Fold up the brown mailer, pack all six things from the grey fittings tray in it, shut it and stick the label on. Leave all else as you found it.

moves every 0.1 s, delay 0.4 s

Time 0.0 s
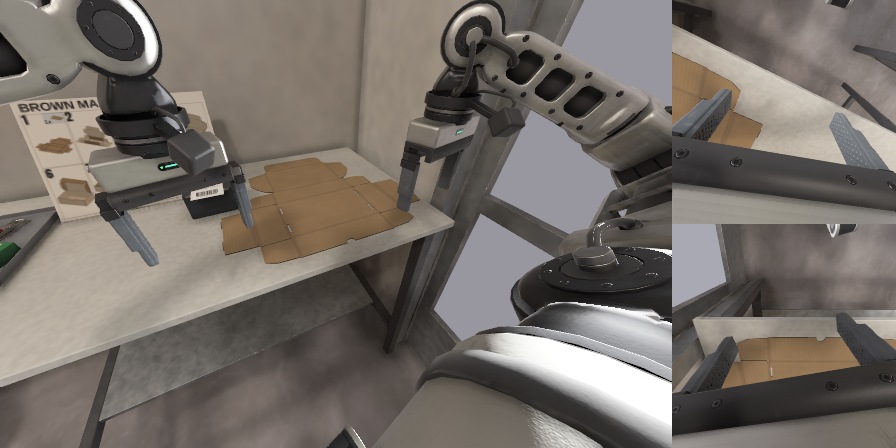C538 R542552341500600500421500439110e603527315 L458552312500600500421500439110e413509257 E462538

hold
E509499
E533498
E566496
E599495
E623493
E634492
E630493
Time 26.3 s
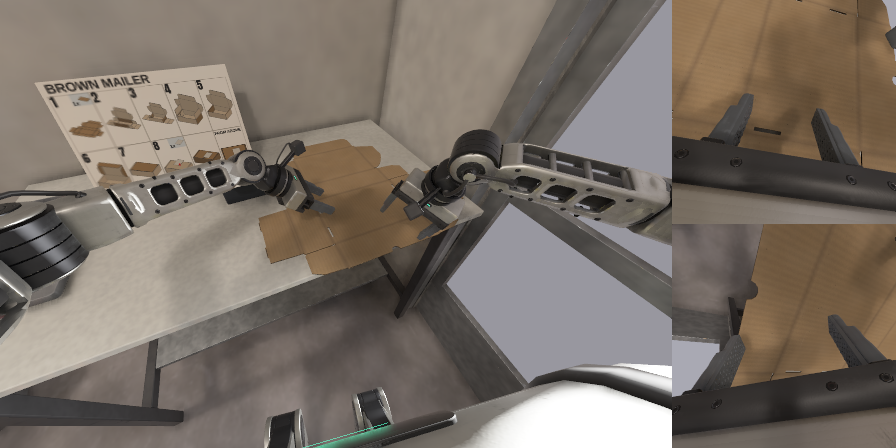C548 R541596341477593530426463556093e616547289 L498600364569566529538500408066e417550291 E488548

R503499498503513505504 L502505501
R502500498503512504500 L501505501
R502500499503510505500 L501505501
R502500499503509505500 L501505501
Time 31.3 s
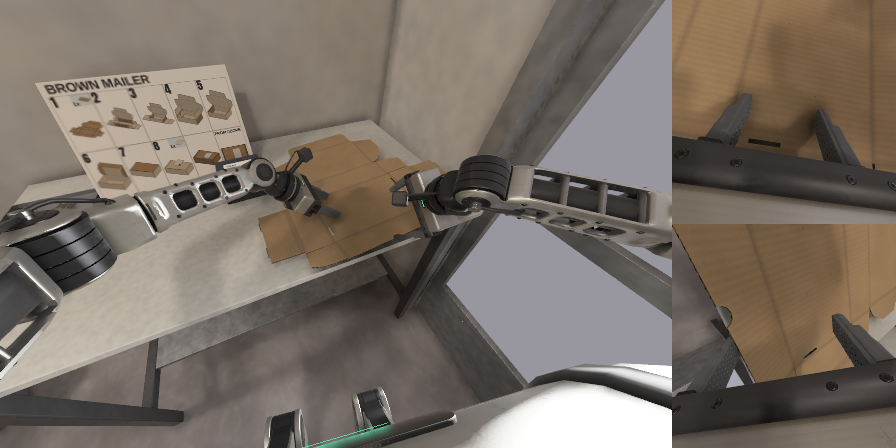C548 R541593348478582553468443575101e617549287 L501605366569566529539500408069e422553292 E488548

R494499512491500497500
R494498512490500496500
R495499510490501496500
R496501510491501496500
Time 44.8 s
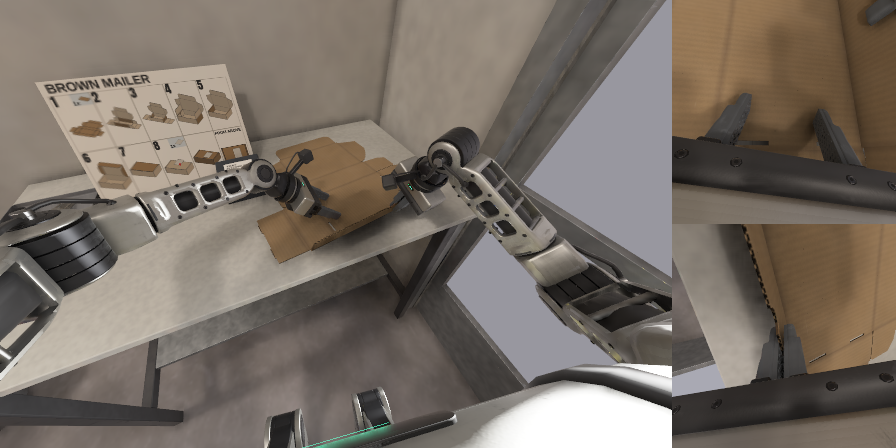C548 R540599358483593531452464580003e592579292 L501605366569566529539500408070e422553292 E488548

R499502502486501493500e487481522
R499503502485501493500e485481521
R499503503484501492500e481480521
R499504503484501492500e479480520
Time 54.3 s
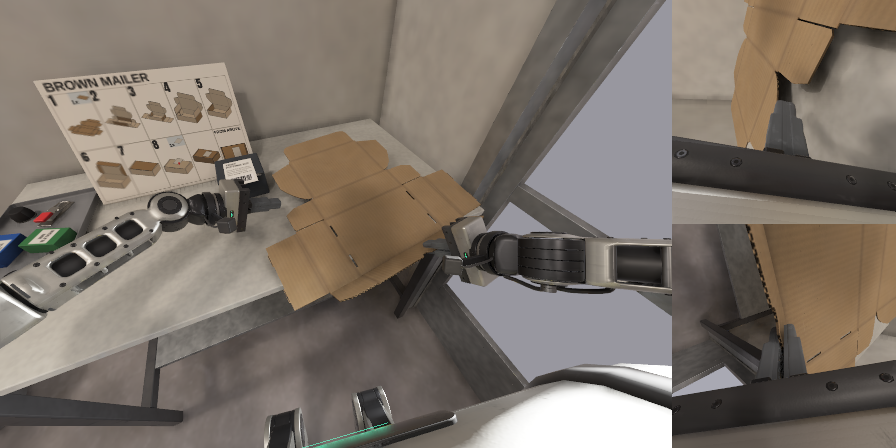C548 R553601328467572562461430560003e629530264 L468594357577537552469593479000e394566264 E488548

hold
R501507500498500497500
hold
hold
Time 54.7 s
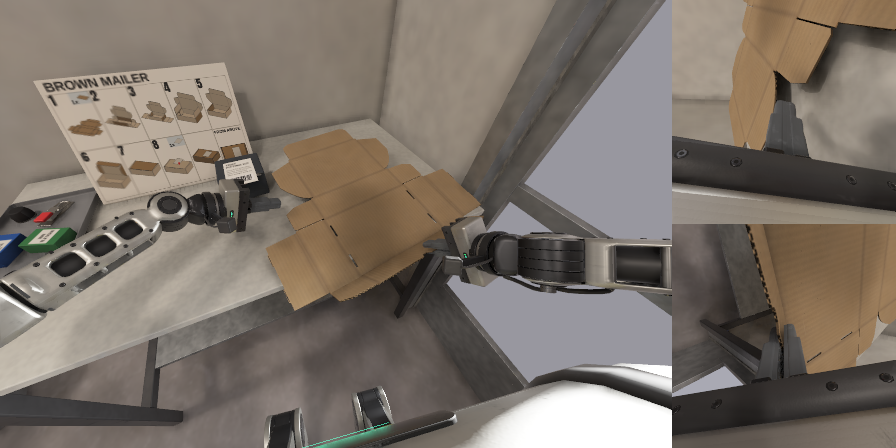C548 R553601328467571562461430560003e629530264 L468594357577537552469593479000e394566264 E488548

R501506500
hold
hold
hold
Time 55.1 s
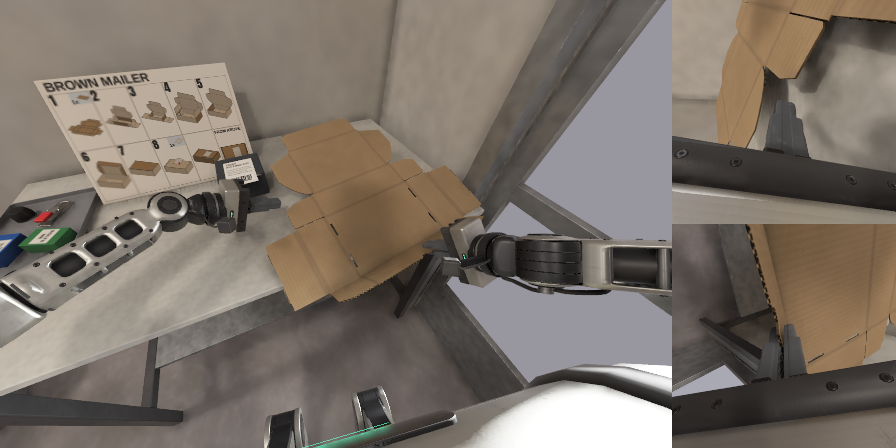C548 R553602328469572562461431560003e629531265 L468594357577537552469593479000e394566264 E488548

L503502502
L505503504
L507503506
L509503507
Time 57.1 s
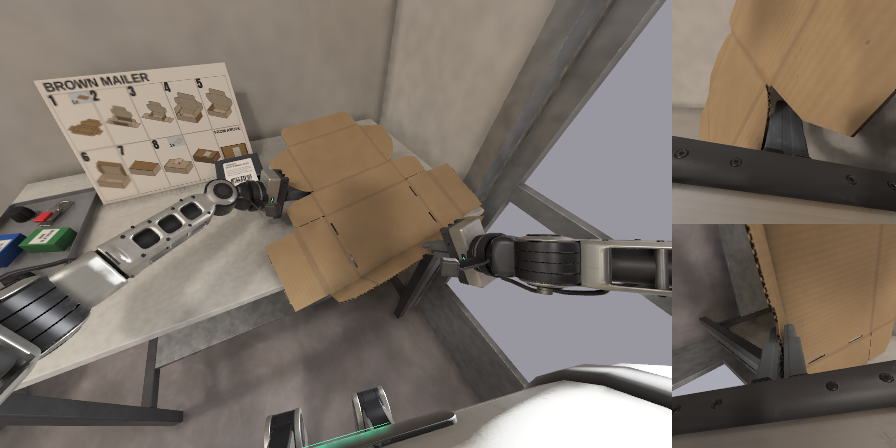C548 R553602328469572562460431560003e629531265 L487597371577537552469593479000e412569279 E488548

hold
R500504501496500498500
R500502501494500497500
R500501502492500497500
R500500502491500497500
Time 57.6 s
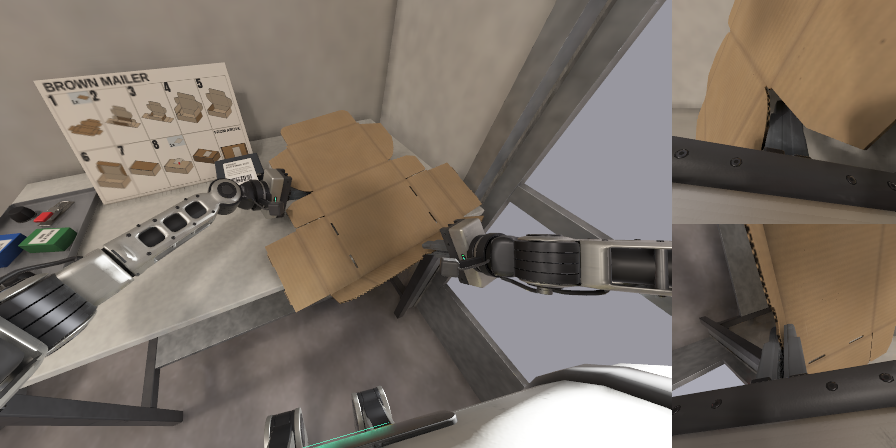C548 R553602328469572562460431560003e629531265 L488597371577537552469593479000e412569279 E488548

R500499502491500496500
R500499503490500496500
R499498503490500496500
R499497503491500497500
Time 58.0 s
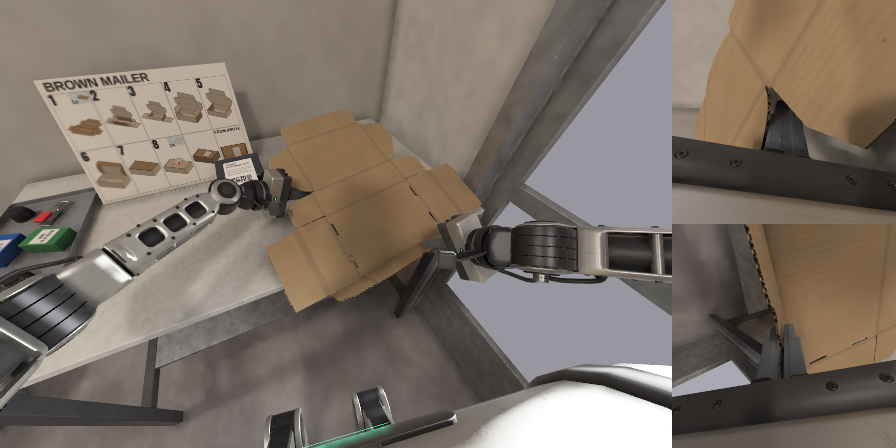C548 R553601329472578555458438566003e628532267 L488597371577537552469593479000e412569279 E488548

R498497503491500497500
R498497502491500497500
R498497502493499497500
R499497501494499497500
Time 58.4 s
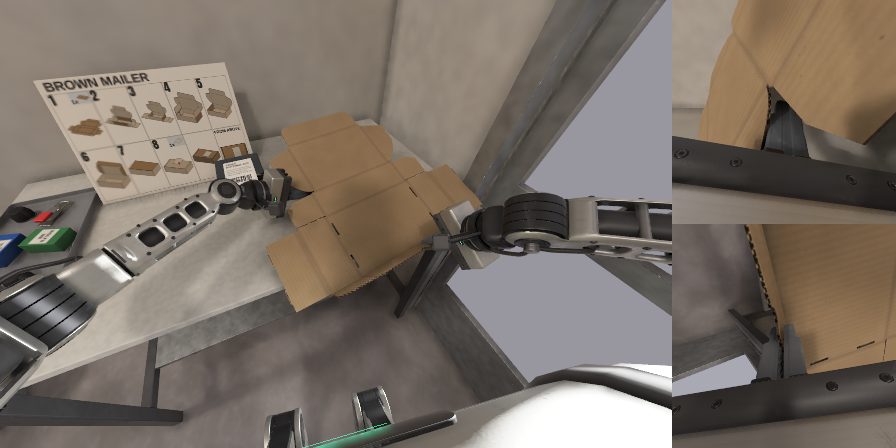C548 R553600330477586545455450574003e627534271 L487597371577537552469593479000e412569279 E488548

R500498501496500498500
R500499501497500499514
hold
hold
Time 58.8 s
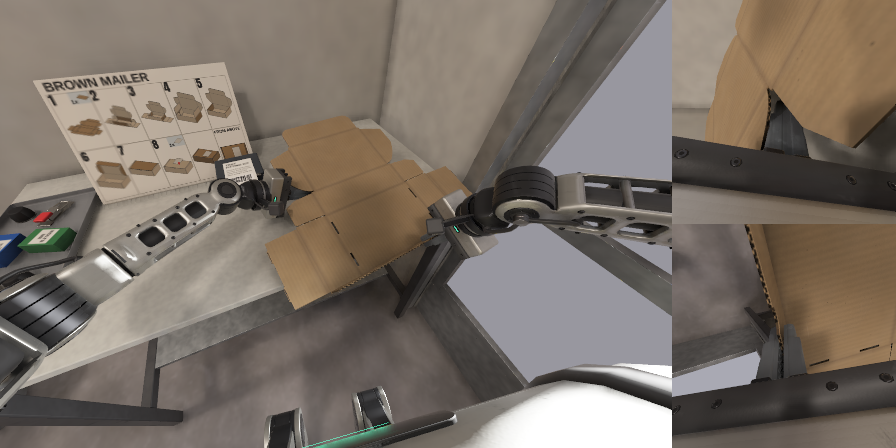C548 R552598330480592535453460579003e625536276 L487597371577537552469593479000e412569279 E488548

hold
R500500500500500500516
hold
R500500500500500500517
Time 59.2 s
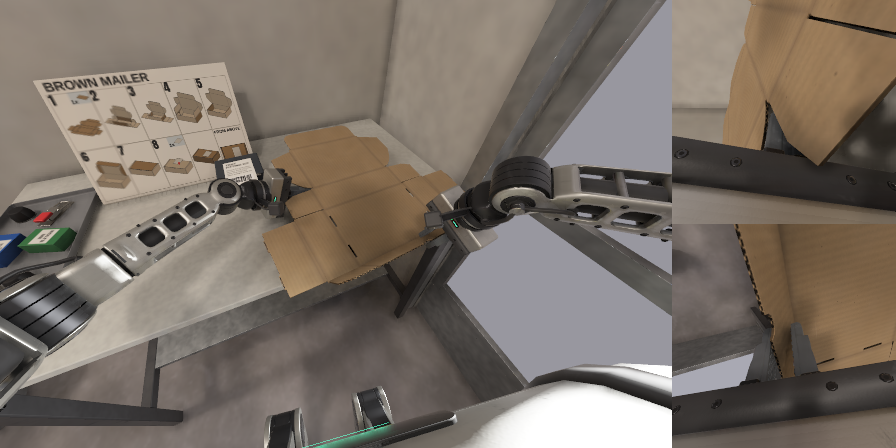C548 R553598331481593532453463580017e625536277 L487597371577537552469593479000e412569279 E488548

hold
hold
hold
R501495498
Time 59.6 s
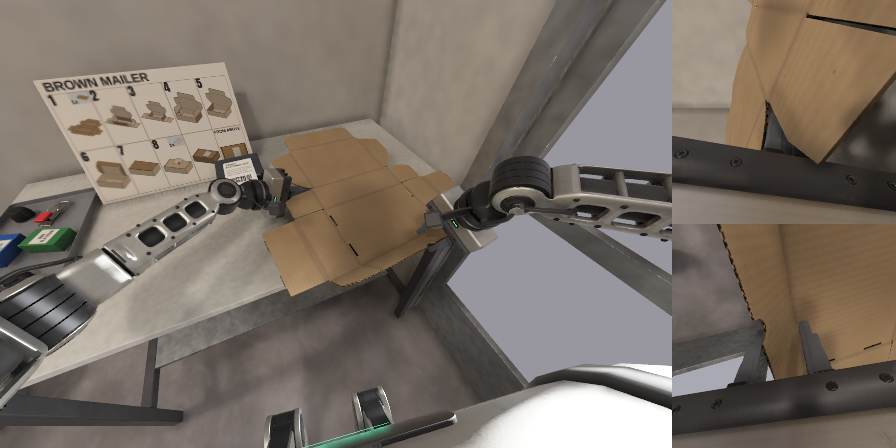C548 R552598331481593532453463580050e625536277 L487597371577537552469593479000e412569279 E488548

R502490495
R504485493
R505482492
R505481491
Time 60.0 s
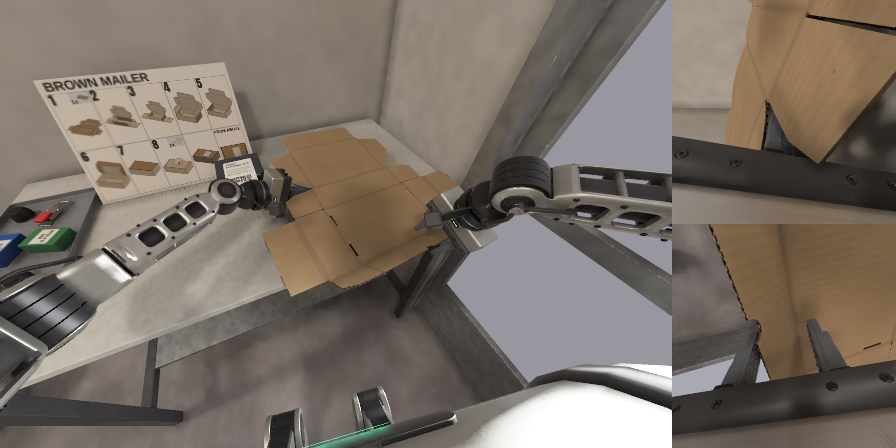C548 R553597330481593532453463580050e625536276 L488597371577537552469593479000e412569279 E488548

R504481492
R503485494
R502489496500500499503
R501495498500499499500
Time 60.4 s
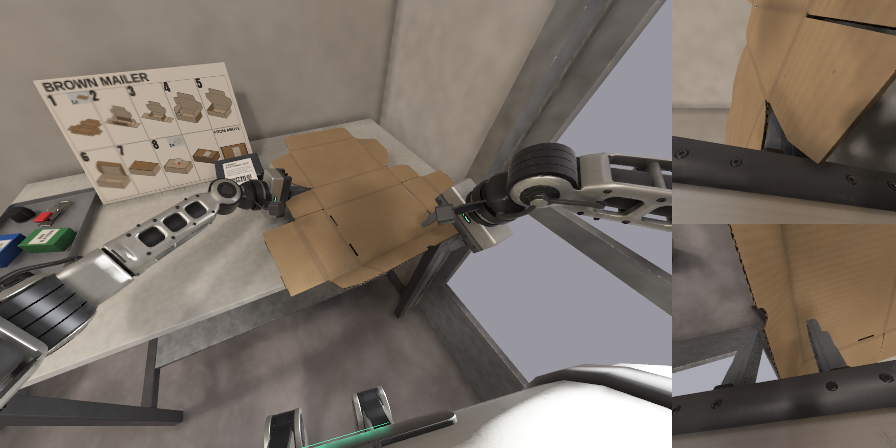C548 R554590327481593532453462580050e627532272 L487597371577537552469593479000e412569279 E488548

R499498500501498500503
R499500502501497499500
R498500502501496498503
R497500503502495498500
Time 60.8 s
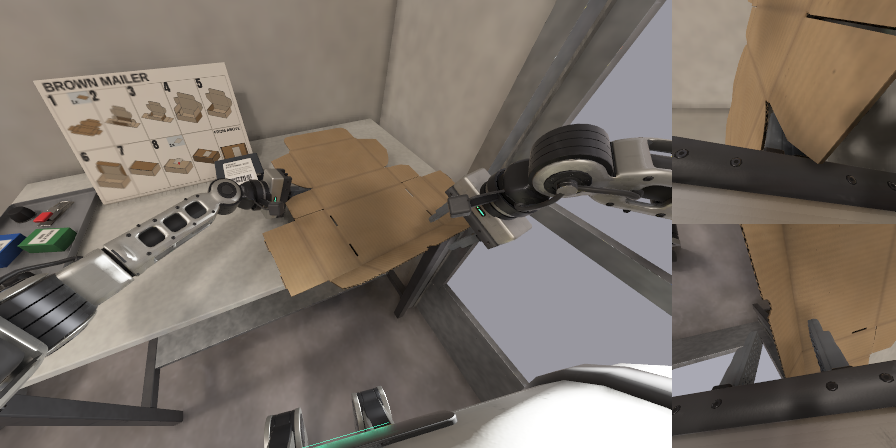C548 R555585325481593532452463579053e627531270 L488597371577537552469593479000e412569279 E488548

R496501503503493497503
R496501502503492497500
R495501503503490496503
R494500504504489496500
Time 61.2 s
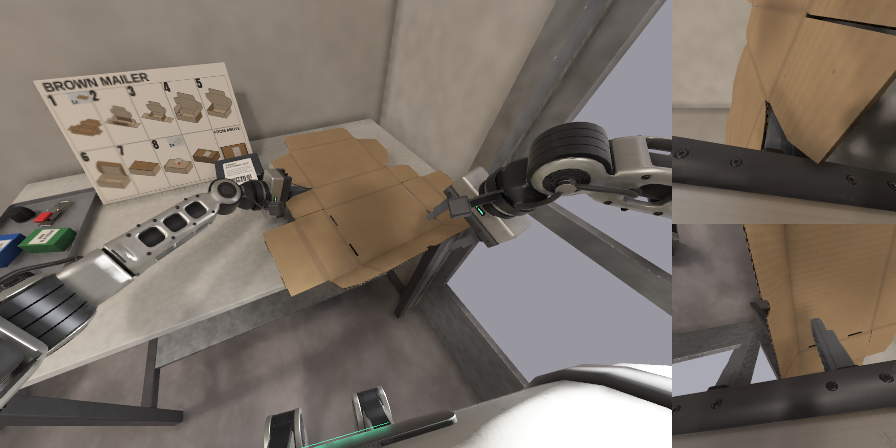C548 R554585326481592533447462576058e627531271 L488597371577537552469593479000e412569279 E488548

R494500504504488495503
R493500504505487495500
R492500505505487495503
R492501505505486494500
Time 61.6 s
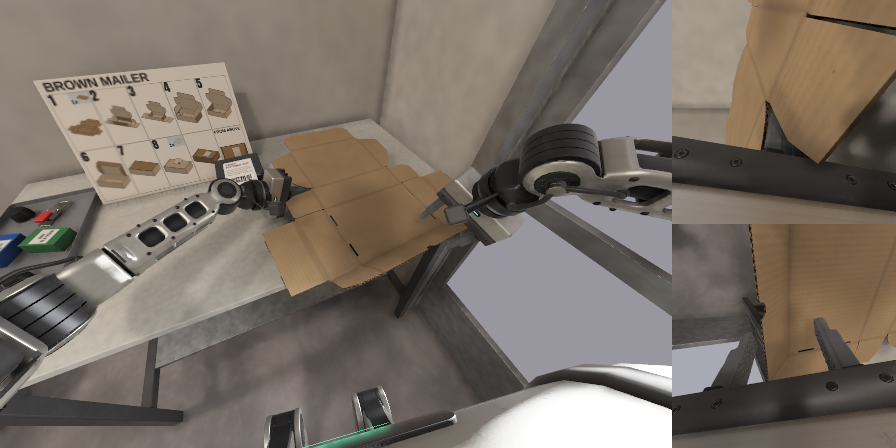C548 R552585327482592535435462565064e626533274 L487597371577537552469593479000e412569279 E488548

R493502506505485494500
R493501506506484494500
R492500506506484494506
R491500506506483493500
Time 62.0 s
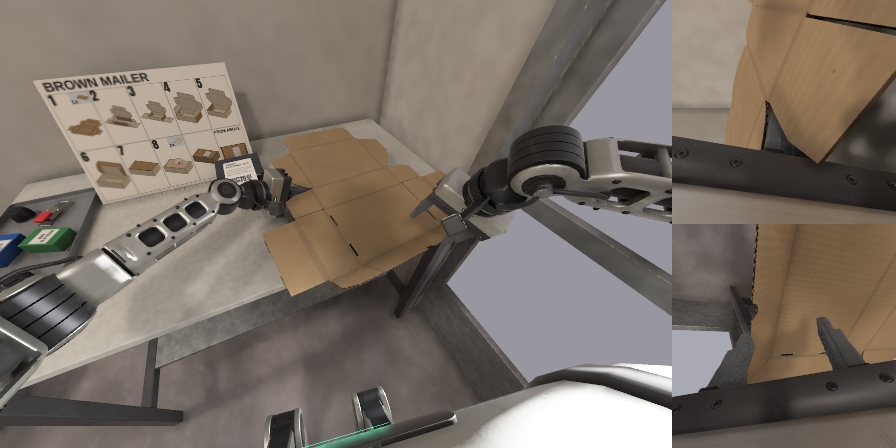C548 R549585329482591538420464548070e624534278 L487597371577537552469593479000e412569279 E488548

R491500506506483493500
R491500506506483494500
R491500506506484494505
R491500506506484494500
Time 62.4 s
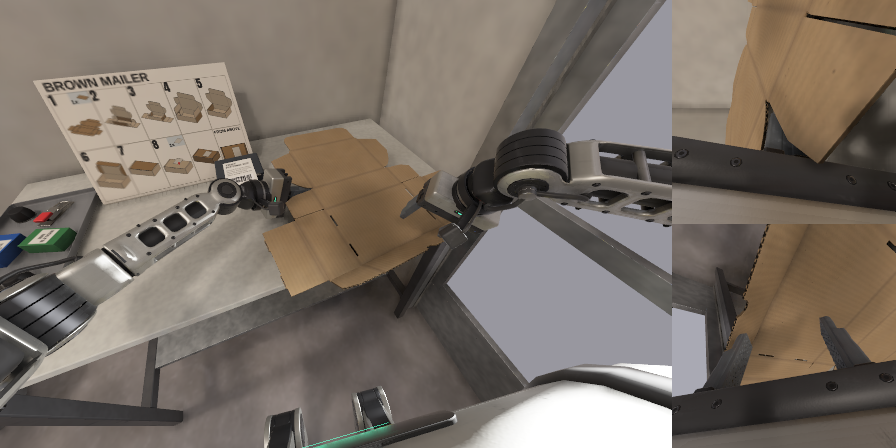C548 R546586332481589541408469524076e623536281 L487597371577537552469593479000e412569279 E488548

R491500506506484494503e496499507
R492500506506485494500
R492500506505486494503
R491501505505486494500
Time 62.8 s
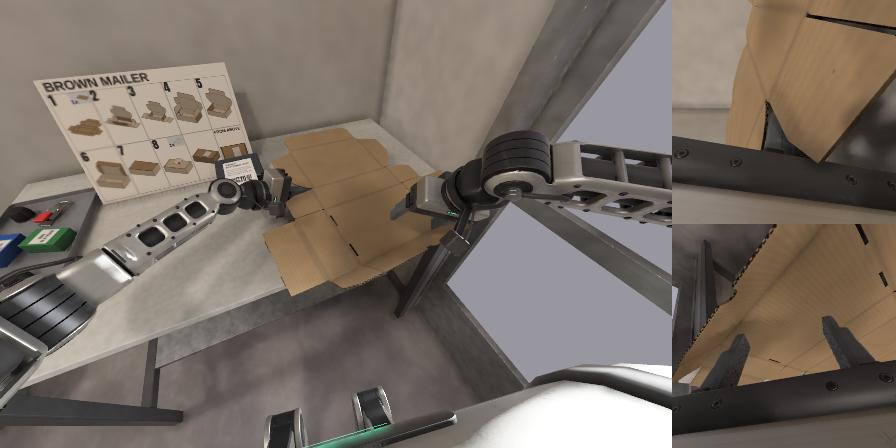C548 R542586335479587544403477498081e621538284 L487597371577537552469593479000e412569279 E488548

R491501505505487495503
R492501505504488496500
R492500505504489496503
R492500505504491496500
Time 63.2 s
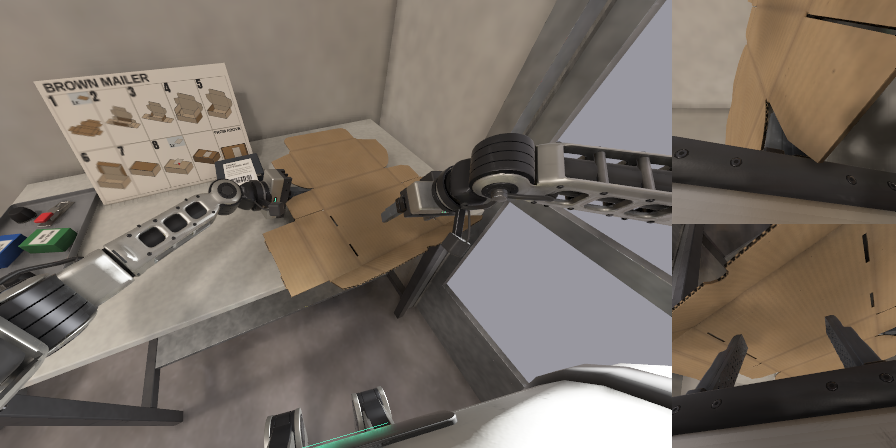C548 R538586337477586546404487475087e619538287 L487598371577537552469593479000e412569279 E488548

R493501505503492497503
R493501504502493497500
R494501504502494498500
R495501504502496499500
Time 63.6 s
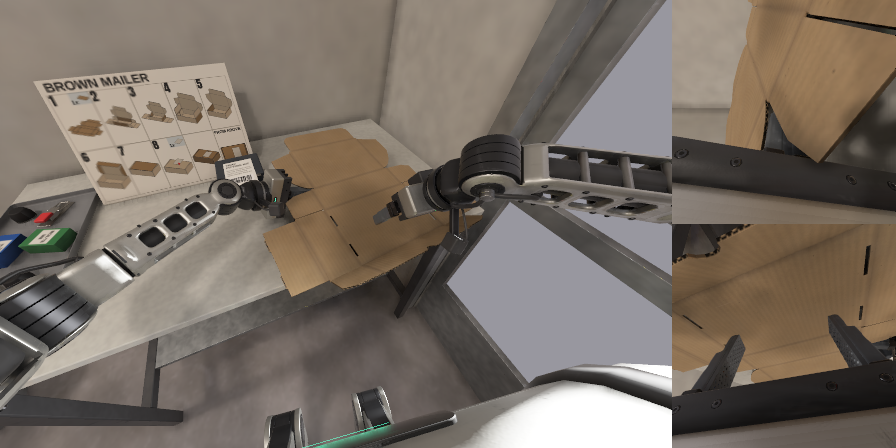C548 R535586339475585547409495460093e617539290 L488598371577537552469593479000e412569279 E488548

R495502503501497499504
R496502503
R497503503
R497507503
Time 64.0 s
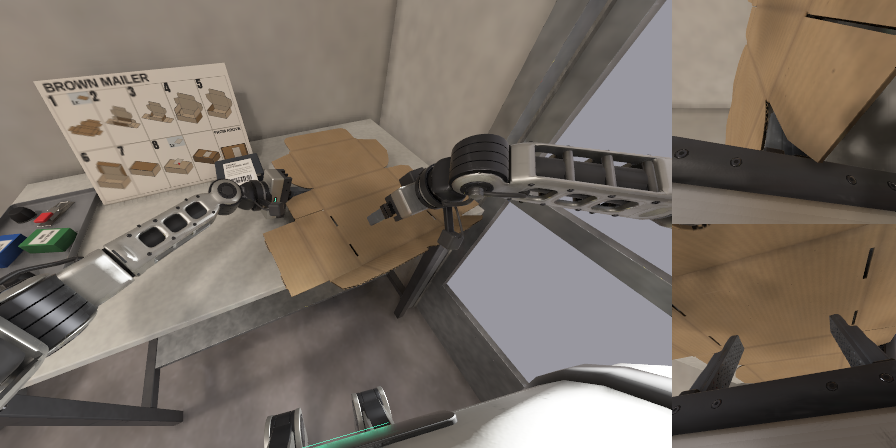C548 R532587341473584547413499451096e615540292 L488598371577537552469593479000e412569279 E488548

R496511503
R496514502
R496516501
R497518501
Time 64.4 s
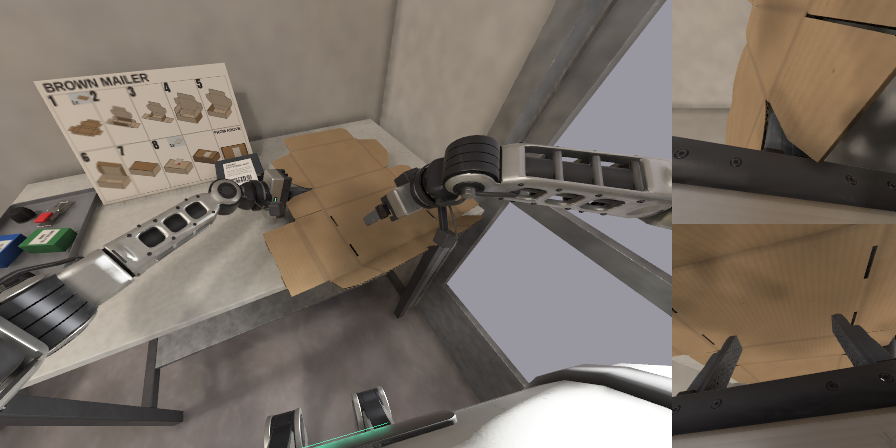C548 R531589342473584547413500450100e614541294 L487598371577537552469593479000e412569279 E488548

R497518502
R498515501
R499513500
R500511500
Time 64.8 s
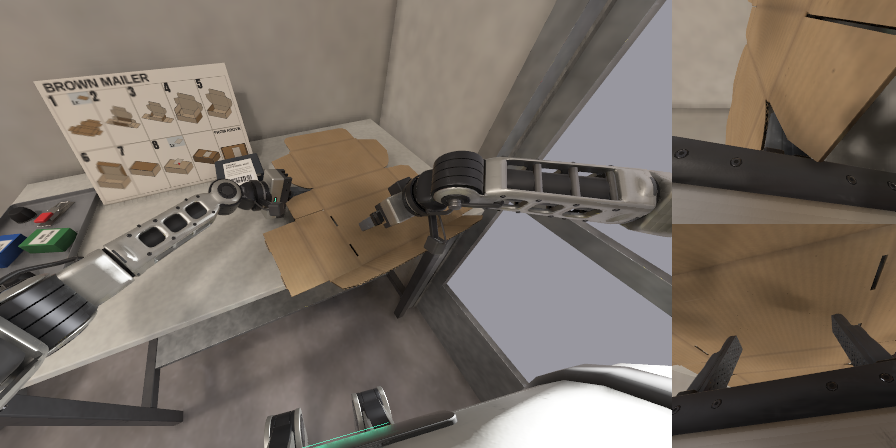C548 R529595343473584547413500450100e612544295 L487598371577537552469593479000e412569279 E488548

R500509501
R500508500
R500508500
R500510500
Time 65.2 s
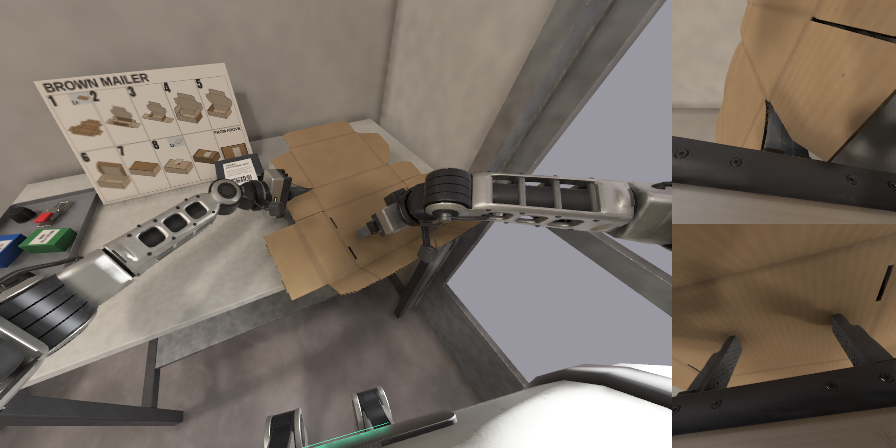C548 R528601344473584547413500450100e611547295 L487598371577537552469593479000e412569279 E488548

R500512499
R500513499
R500514499
R500515499
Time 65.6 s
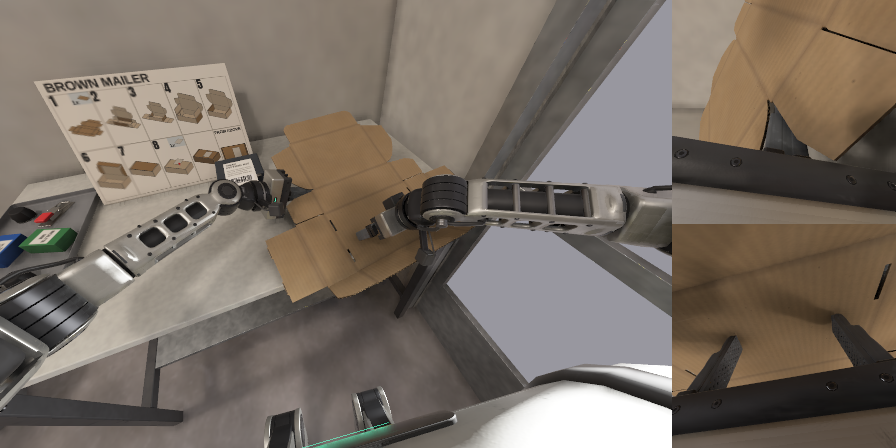C548 R528603344473583549413501450100e611548296 L487598371577538552469593479000e412569279 E488548

R500516499
hold
R500515499
R500515498
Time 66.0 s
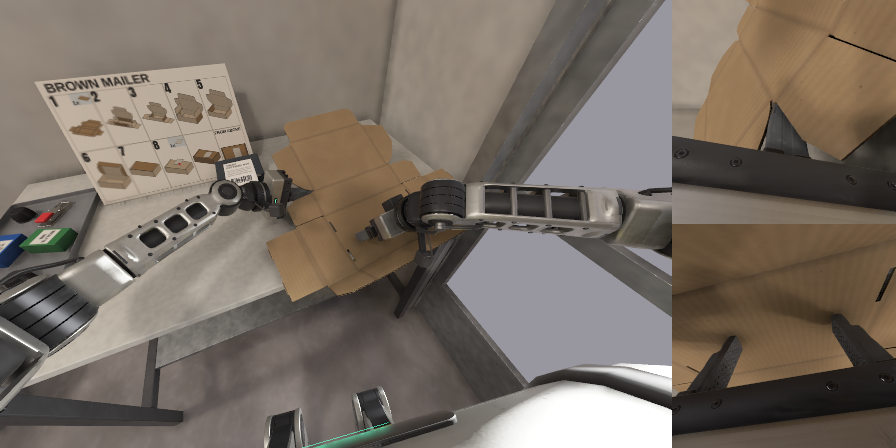C548 R528604345473583549413502450100e611548296 L488598371577538552469593479000e412569279 E488548

hold
hold
L499497504501500499500
R500515498 L498496506502499498500
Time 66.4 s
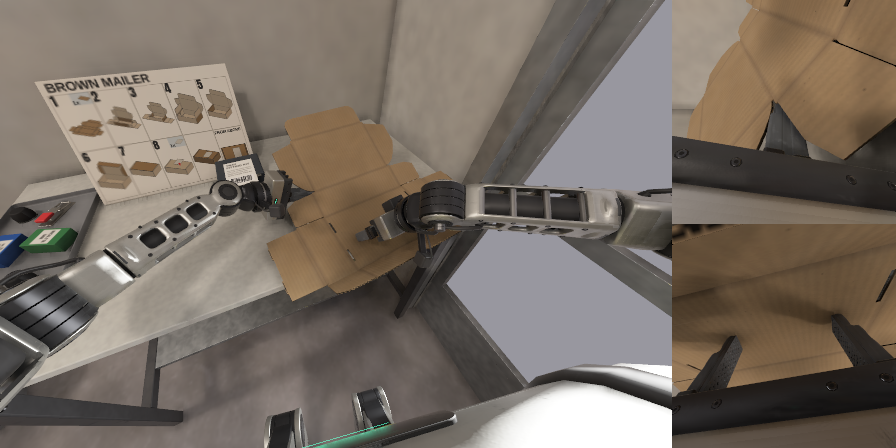C548 R528604345473583550413501450100e611549296 L488598371577538551468593479000e412569279 E488548

L498495508502499496500
R500516498 L498494508503499496500
R500516497 L498493509503499496500
R500517496 L498492509503499495500
L498491508503499494500
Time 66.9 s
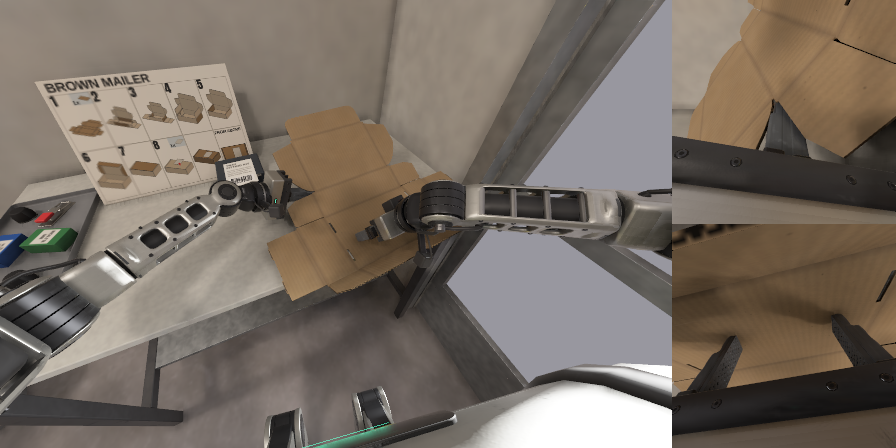C548 R528604345473582550413501451100e611549295 L487598372577536552470593481000e413571279 E488548

L498489508503499495500
L498488507503499495500
L500487505503499495500
L502488501502501496500
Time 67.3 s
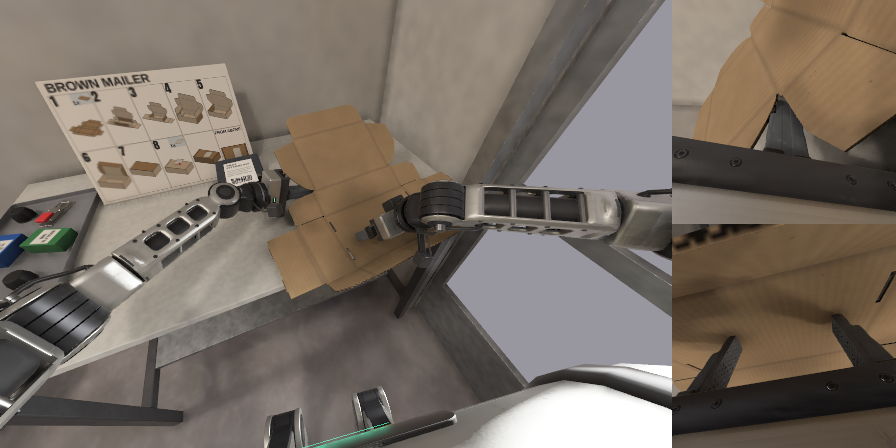C548 R528604345473582551413501451100e611549295 L487596374579529554476596484000e416574278 E488548

L503485499502502496500
L503482498502503496500e496497501
Re498500503 L503481498502503496500
L503480497502504497500
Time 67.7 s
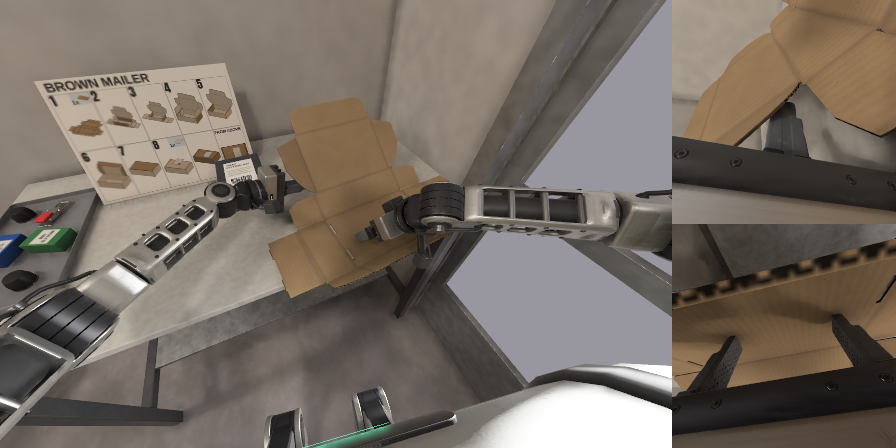C548 R528605345472582550413500451100e611549295 L486592375580521556482598488000e417575277 E488548

L504480497502504497500
L504483496501504498500
L504485495501505498500
L505485494501505499500
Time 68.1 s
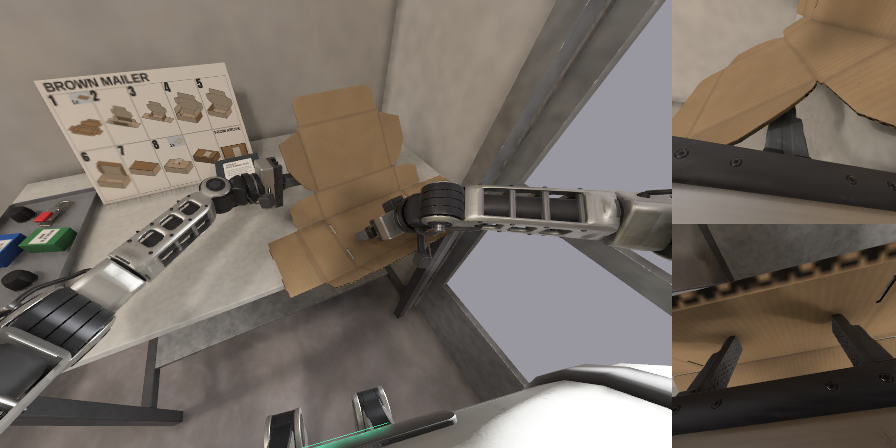C548 R528605345472582550413500451100e611548296 L487584374584515553487599492000e415573278 E488548

L506488491500505500500
L508487490500506500500
L509489488500507500500
L510490488500506499500
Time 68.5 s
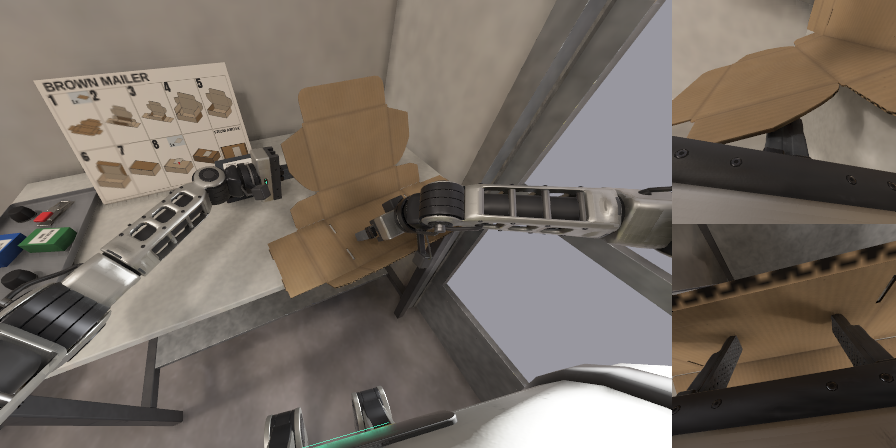C548 R528605345472582550413500451100e611548296 L488577372588512547489599495000e415572279 E488548

L510490489500505499500
L509493492500504499500
L507494495500504499500
L506496498
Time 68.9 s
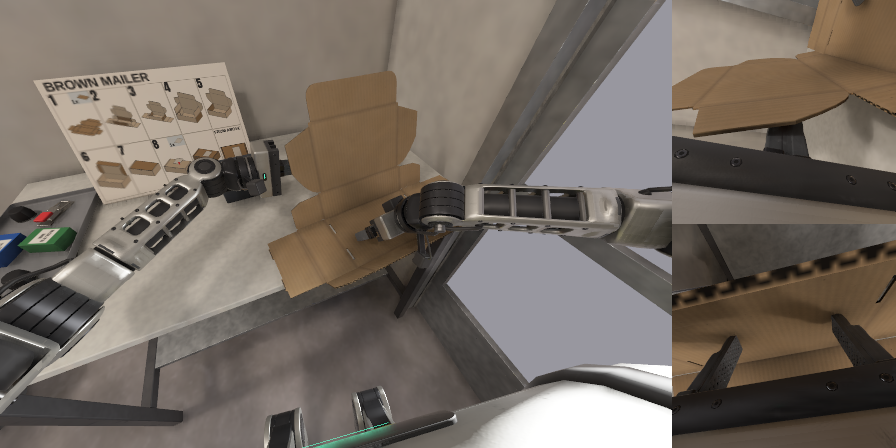C548 R528605345472582550413500451100e611548296 L491572367591513539488599496000e413570279 E488548

hold
L503500501
hold
hold
